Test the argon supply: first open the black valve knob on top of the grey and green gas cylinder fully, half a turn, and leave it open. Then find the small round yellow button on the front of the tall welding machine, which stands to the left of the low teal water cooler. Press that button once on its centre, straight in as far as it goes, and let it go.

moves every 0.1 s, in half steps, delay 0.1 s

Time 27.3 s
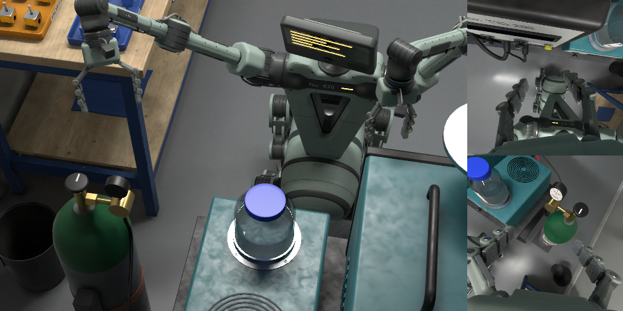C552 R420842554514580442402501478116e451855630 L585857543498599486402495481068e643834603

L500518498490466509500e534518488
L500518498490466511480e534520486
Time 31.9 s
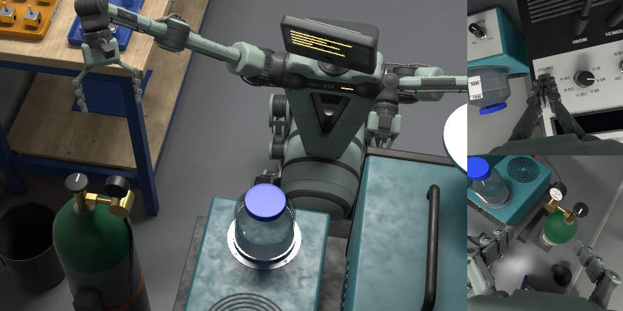C552 R419842554514580442402501478116e450855631 L582897540482548414598500480000e679866591

L495500481
L497500480e498498499
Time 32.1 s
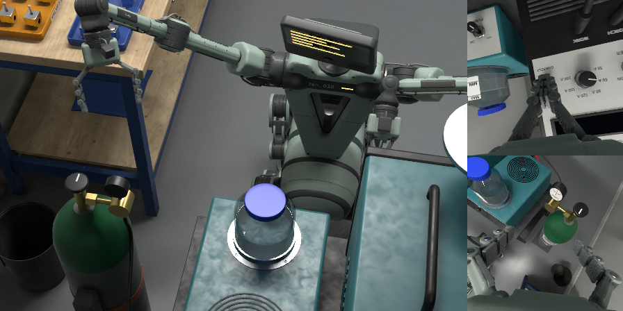C552 R419842554514580442402501478116e450855631 L582897538483548414598500480000e678866590

L498500482
L497500486
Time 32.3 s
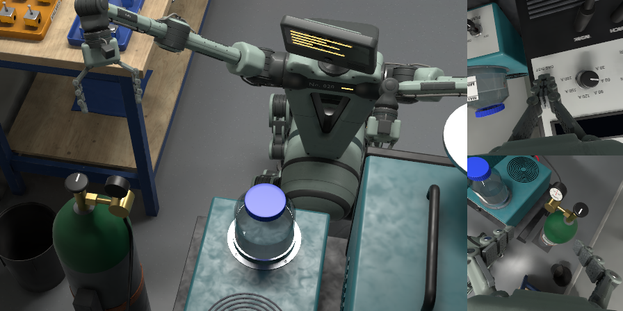C552 R420842554514580442402501478116e450855631 L581897536483548414598500480000e678866590

L498502490
L498500492
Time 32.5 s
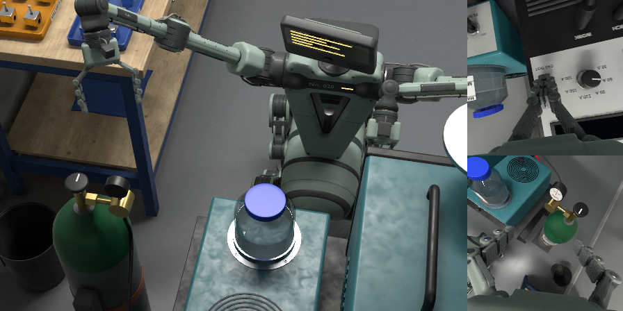C552 R419842554514580442402501478116e450855631 L581897534483548414598500480000e677866589

L500500492
L501500494
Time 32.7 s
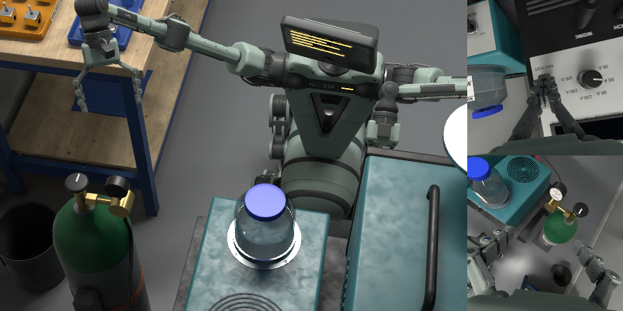C552 R419842555514580442402501478116e450855631 L581897533483548414598500480000e677866589

L501500494
L499500494
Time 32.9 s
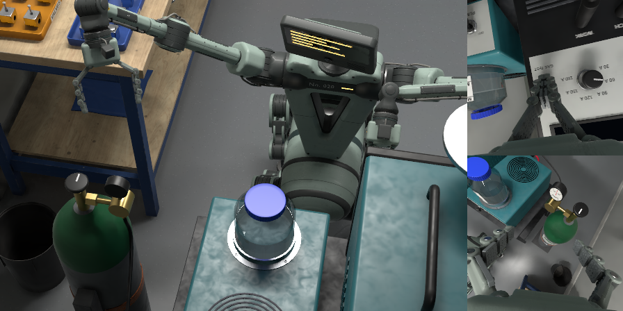C552 R419842554514580442402501478116e450855631 L581897533483548414598500480000e677866589

L498500492
hold
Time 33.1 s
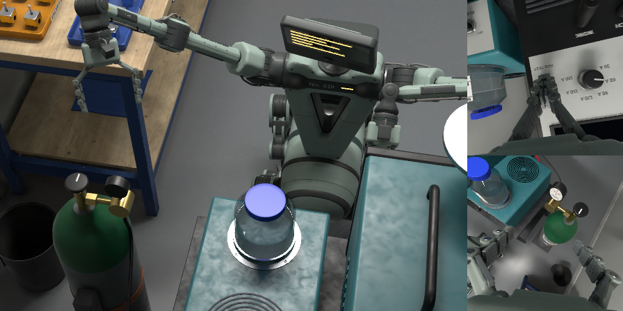C552 R419842555514580442402501478116e450855631 L581897532483548414598500480000e677866588

L499500494
hold
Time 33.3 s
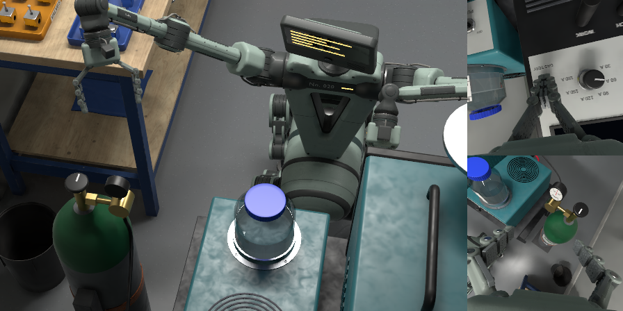C552 R419842555514580442402501478116e450855631 L581897531483548414598500480000e677866588

hold
L499500494
L498500492
L498500490
hold
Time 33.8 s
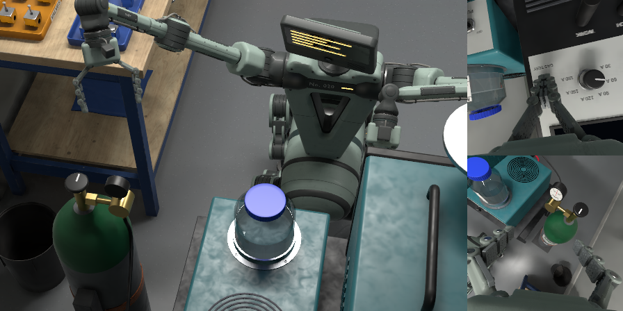C552 R420841555514580442402501478116e450855631 L581897531483548414598500480000e677866588

L497500488
hold
R500502498
hold
L498500490
L499500494
L500500502
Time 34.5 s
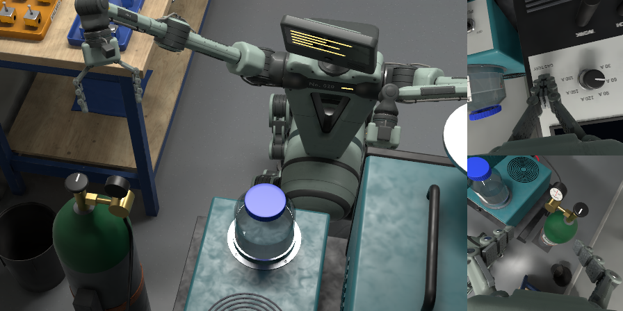C552 R420842555514580442402501478116e450855631 L581897531483548414598500480000e677866588

L502500510
L504500517
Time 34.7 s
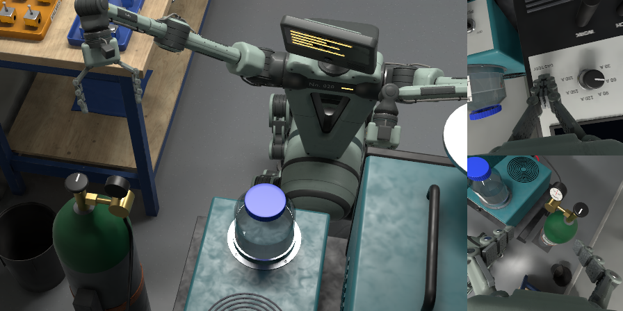C552 R420842555514580442402501478116e450855631 L581897532483548414598500480000e677866588

L504498524
L505498528e506494515
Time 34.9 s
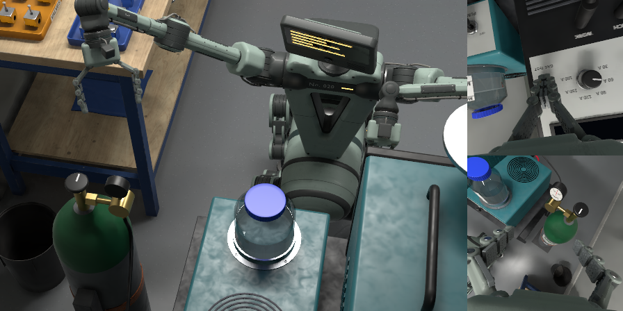C552 R420842555514580442402501478116e450855631 L581897534482548414598500480000e677866589

L505500528e506494515
L507500527502500500512e505496513
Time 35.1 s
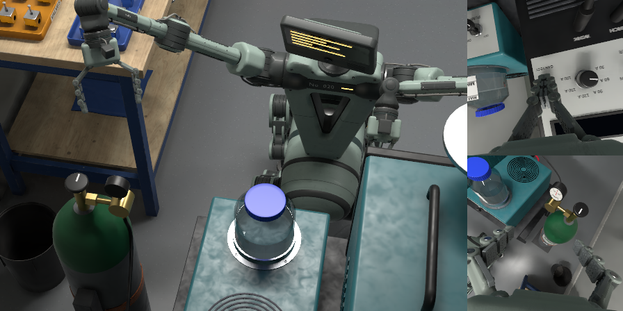C552 R419842555514580442402501478116e451855631 L582897537482548414598500480000e678866590

L507498529508500498500
L508496531514500497540
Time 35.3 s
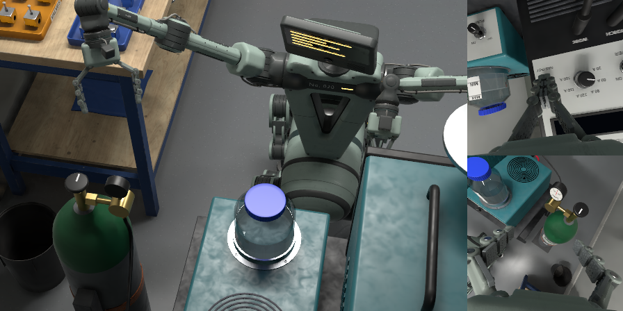C552 R420842554514580442402501478116e451855630 L582897540482549414598500480000e679865592

L509496529517500496500
L510494531518500498540
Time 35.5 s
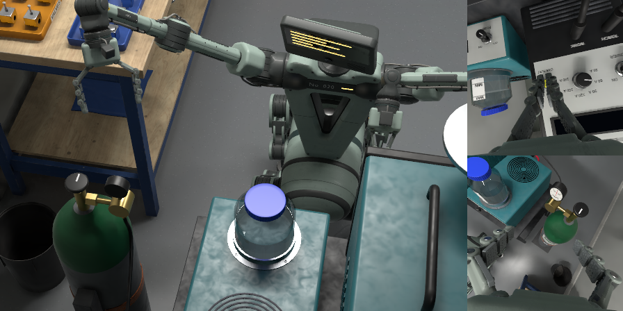C552 R420842555514580442402501478116e451855630 L583896544483554417598500480010e679865593

L511496530518500498540
L513496528517500496540
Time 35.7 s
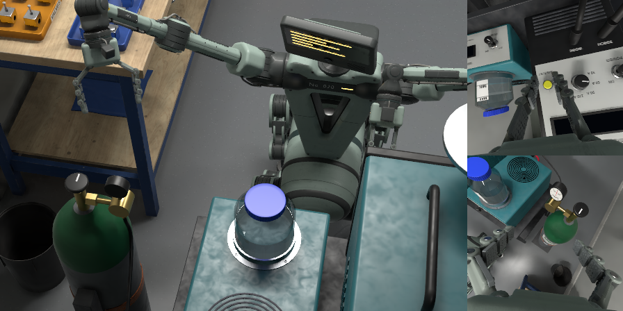C552 R420842555514580442402501478116e451855630 L585895548483560421598501480037e680865594

L510496524516500496540e499504494
L505494521514500497540e496502491
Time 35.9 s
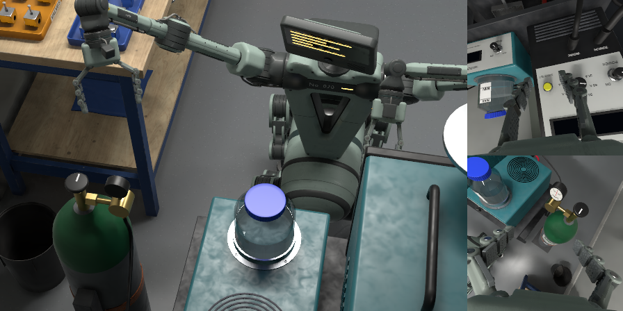C552 R420842555514580442402501478116e451855630 L586895551484565425598500480066e680865595

L504496517510500498540e497498497
L503498514508500498529
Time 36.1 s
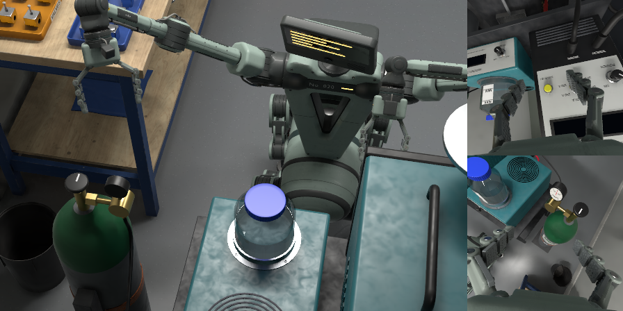C552 R420842554514580442402501478116e451855631 L586894553485568429598500480094e680865594

L504500509506500499500
L503500505504500499500
